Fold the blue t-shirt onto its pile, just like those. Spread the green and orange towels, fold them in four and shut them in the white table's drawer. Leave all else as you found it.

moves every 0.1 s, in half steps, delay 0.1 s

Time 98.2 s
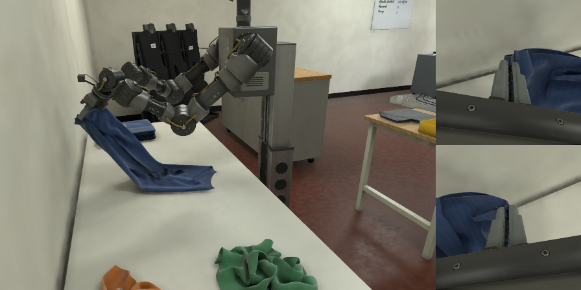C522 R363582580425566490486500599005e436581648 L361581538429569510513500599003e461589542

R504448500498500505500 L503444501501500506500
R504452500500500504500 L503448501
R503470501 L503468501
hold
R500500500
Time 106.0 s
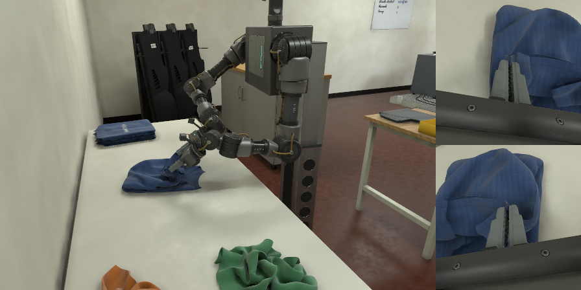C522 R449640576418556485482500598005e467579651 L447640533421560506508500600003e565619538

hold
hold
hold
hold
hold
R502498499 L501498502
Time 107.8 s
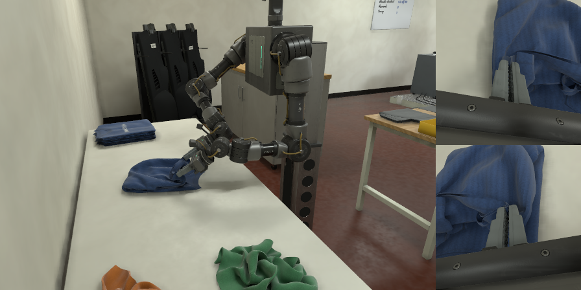C522 R456645576416552484481500598005e469580644 L454645533418557506508500600003e575619539

R520516499 L521516501
R522516500501500502500 L518516500501500502500
R521516501 L520516499
R520514499 L518514500
R513508498498500501500 L513508500
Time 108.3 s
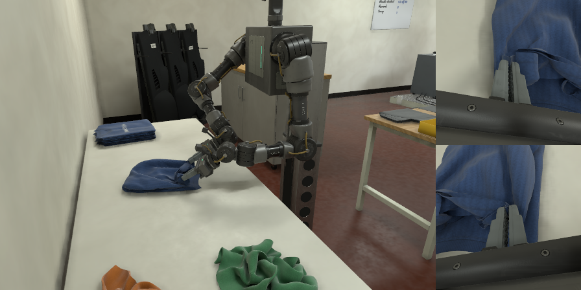C522 R461649575415551484481499598005e472582640 L459649533417555507508500600003e581618540

R505504502
L500500500
hold
hold
hold
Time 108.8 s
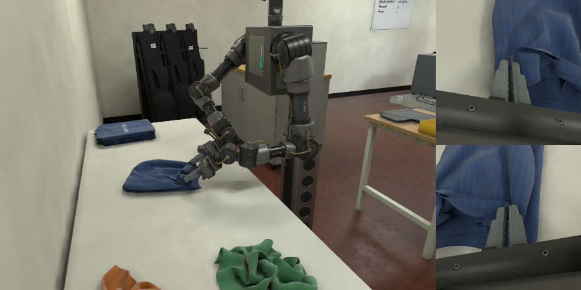C522 R463651575415550484481500598005e473582639 L461650533417555507508500600003e583618540

hold
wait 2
R502500499500500500515 L502500499498500501514
R504502498500500500505 L504500500498500501506
L504500500
R504502500500500500497 L504500500500500500497
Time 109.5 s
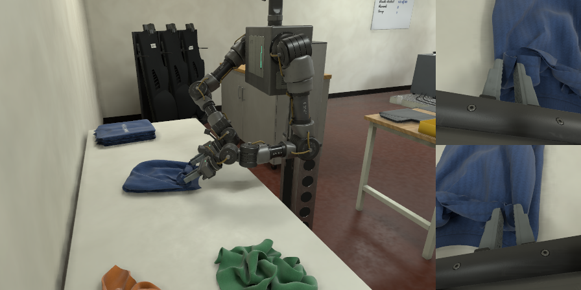C522 R463651575415550484481500598017e473582639 L461650533417555507508500600017e583618540

R504502500 L504502498500500500496
R507502501 L506504499500500500505
R518500500 L518502500
R530500498502500499500 L529500499
R535498498501500497500 L536498500
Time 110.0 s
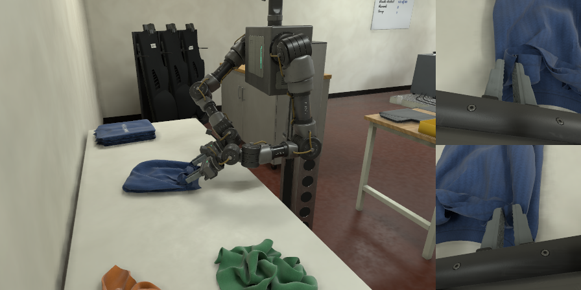C522 R466651575415550484481500598014e474583638 L464651533417555507508500600014e585618540

R535498498 L536498500501500497500
R533500499 L536500500
R530496498501500497516 L530496498500500496516
R520476499503500485500 L522476500499500485500
R512454501505502475531 L512452501498500474530
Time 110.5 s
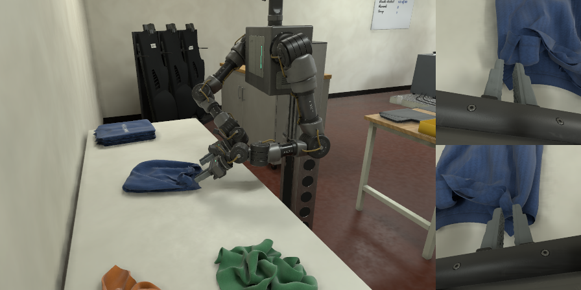C522 R475650574417553484481500598021e477585636 L473650532419558507508500600022e593616539

R504448503504500473500 L504446503497500472500
R503452501505500475500 L501450502498502474500
R502460499503500480500 L503460496498500479500
R501478497501500488500 L504478491498498487500
L502494495
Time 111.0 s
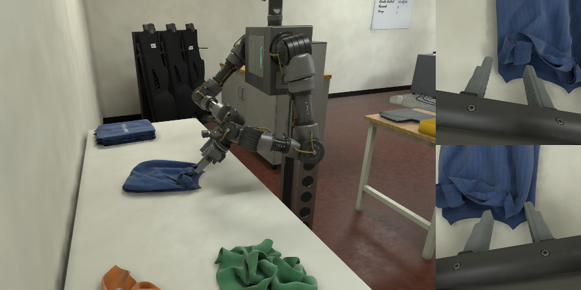C522 R476639575430570487482500598045e477590649 L474638532432573505508500600045e583616524

hold
hold
hold
hold
R500500500
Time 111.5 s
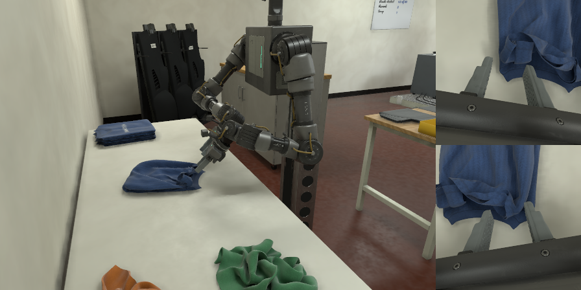C522 R476638575431571487481500598045e477591649 L474637532433574505507500600045e581616521

R498500501 L498500501
hold
L498500501
hold
hold
B506500500
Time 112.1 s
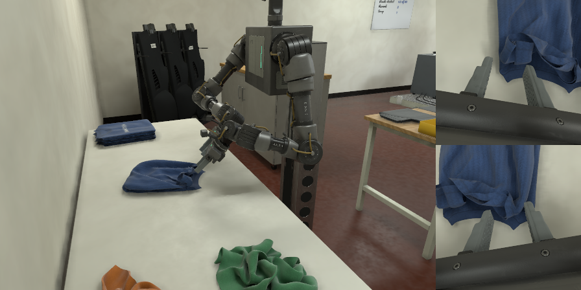C522 R476638575431571487481500598045e477591650 L474638532433574505507500600045e580616521

B519500500
B535500500
B546500500
B550500499
B547500499
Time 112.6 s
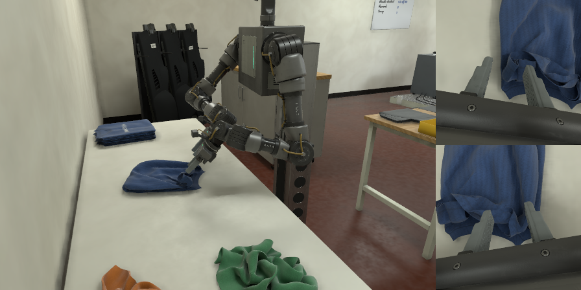C522 R467638573430571486481500598045e464591647 L465637530433574505507500600045e568616518

B537500500
B522500500
hold
hold
hold
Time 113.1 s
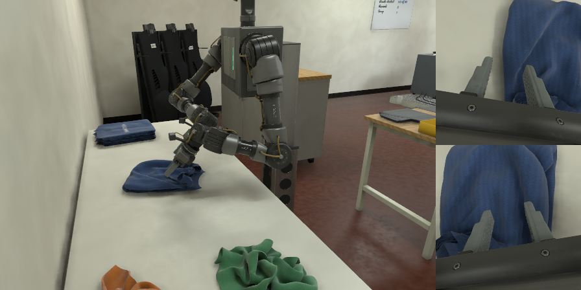C522 R446639569431571487482500598045e448591644 L444638526433574505508500600045e551616515

hold
hold
hold
hold
hold
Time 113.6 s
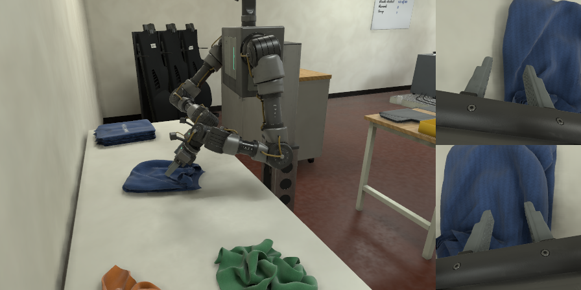C522 R447638569431571487481500598045e448591644 L445638526433574505507500600045e552616515

hold
L495500498498502501500
L489500497494504501500
L484500495490506498500
L476500492486508498500e476504510
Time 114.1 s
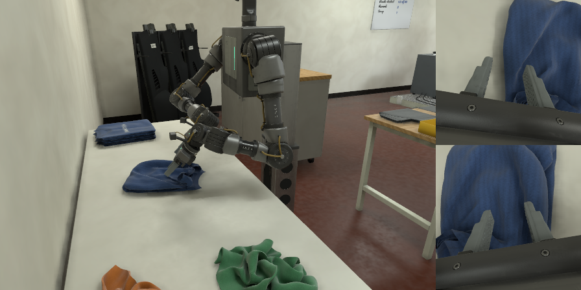C522 R447638569431571487481500598045e448591644 L444638525433574505509502600045e551616515

L468500490481510498500e472506519
L463500490479512497500e467508519
L461500489474516498500e462506517
L456500489473520496500e455506518
L454500490471522492500e447504520
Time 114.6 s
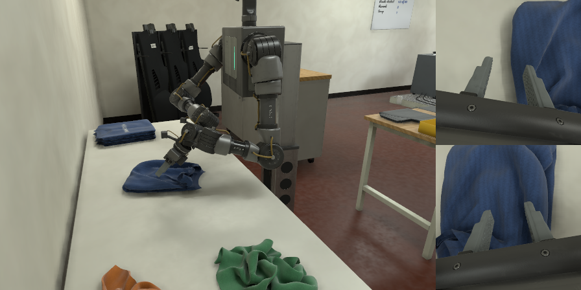C522 R447638569431571487481500598045e448591644 L436638523435576498519519596045e543617518

L452498493468524490500e444502522
L452498498469528487500e441500521
L453498501469532484500e438496520
L453496504469534484500e438494520
L455496509471538483500e438492520
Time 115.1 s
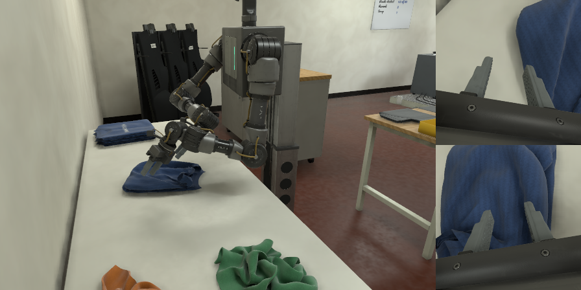C522 R447638569431571487481500598045e448590644 L423638521442581492545540580045e527618524

L459494516475540481500e437488521
L461492520477542481500e436486519
L465492524478544480500e438486520
L469490527481544480500e443484520
L473488530485542483500e446482518
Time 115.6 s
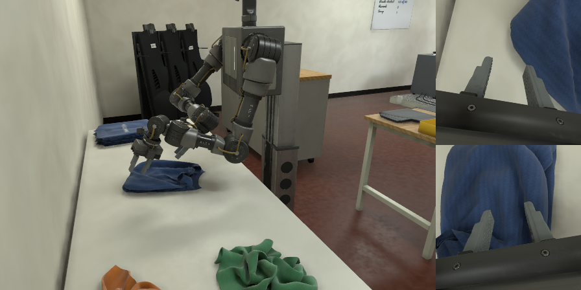C522 R447638569431571487481500598045e448591644 L412637525453588493576544548045e511615531

L475486531487540484500e453482517
L480486531490540485500e457482517
L483488529492536488500
L486488525493530490500
L489488522495526491500
